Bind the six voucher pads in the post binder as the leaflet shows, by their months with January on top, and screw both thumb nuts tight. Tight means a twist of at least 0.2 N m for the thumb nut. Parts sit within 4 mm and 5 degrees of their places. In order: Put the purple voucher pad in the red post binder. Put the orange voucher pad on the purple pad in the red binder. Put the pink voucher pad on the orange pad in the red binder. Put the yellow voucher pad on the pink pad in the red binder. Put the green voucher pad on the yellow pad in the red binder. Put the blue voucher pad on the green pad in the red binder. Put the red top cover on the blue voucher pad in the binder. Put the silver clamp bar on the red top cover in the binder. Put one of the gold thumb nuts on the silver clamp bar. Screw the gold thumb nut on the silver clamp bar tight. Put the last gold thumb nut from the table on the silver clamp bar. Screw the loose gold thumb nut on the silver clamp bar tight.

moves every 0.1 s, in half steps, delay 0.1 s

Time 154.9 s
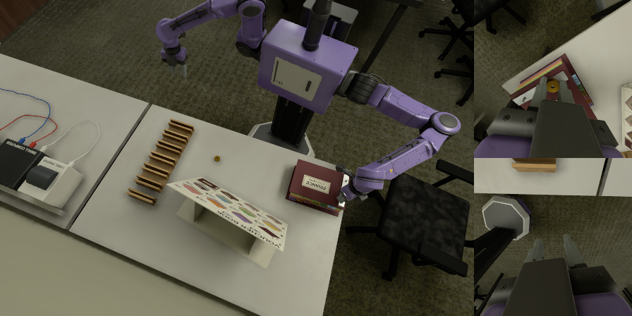C564 R435713454502600500401502517042e509619444 L604738319501600500406501465025e674682364

L500500498500654500500
L498500498500652500500
L498500498500654500500
L498500498500652498500
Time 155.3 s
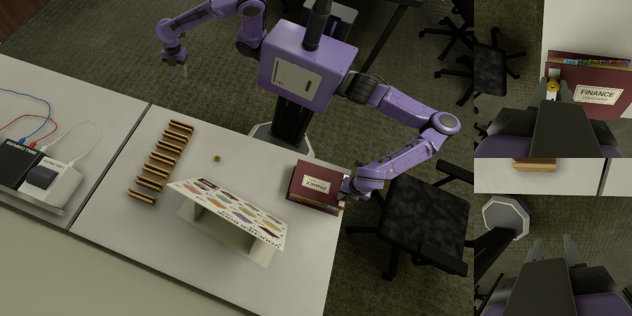C564 R435713455502600500401502517042e509619444 L605738319501600499414501550025e674682364

L498500498500654498500
L498500498500654498500
L496500500500654500500
L496500500500652500500
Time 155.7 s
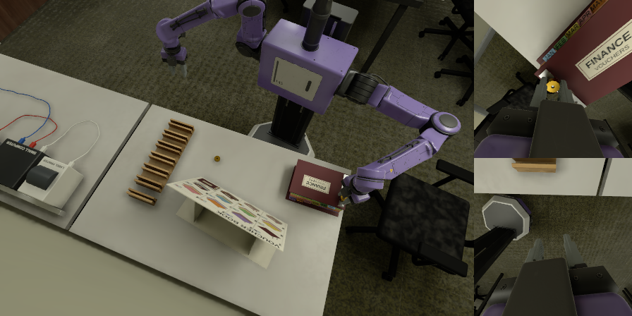C564 R435713454502600500401502517042e509619444 L604738318501600499484501599025e674682364

L496500500500652500500
L496500500500654500500
L496500500500654500500
L496500500500654500500
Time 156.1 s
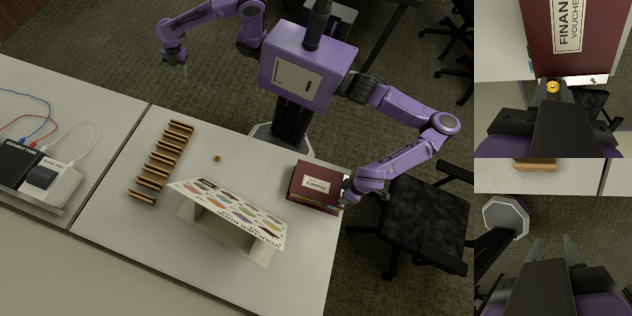C564 R435712454502600500401502517042e509619444 L604738318500600499566501575025e674682364

L496500502500652500500
L498500502500652500500
L498500502500652498500
L498500502500654498500
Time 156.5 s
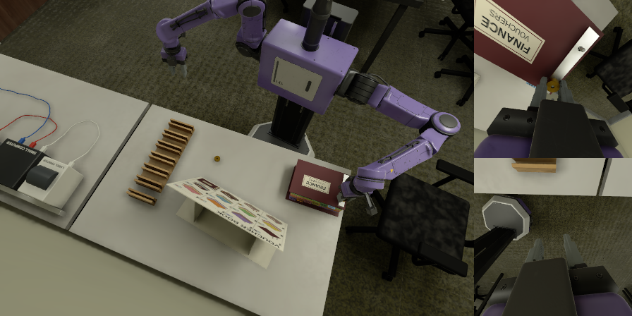C564 R435713454502600500401502517042e509619444 L604738318499600500600501497025e674682364

L498500502500654498500
L498500502502654500500
L498500502502654500500
L498500502500634500500
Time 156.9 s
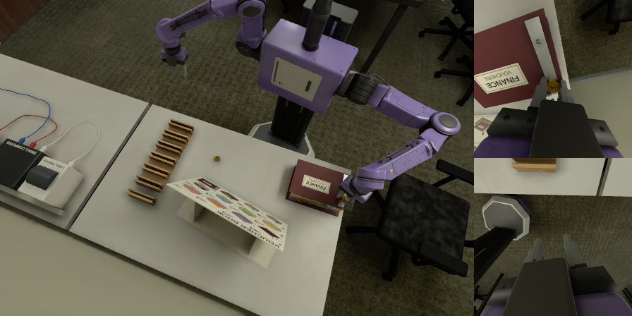C564 R435713454502600500401502517042e509619444 L603738319500600500561500421025e674682364

L498500500500590500500
hold
hold
hold
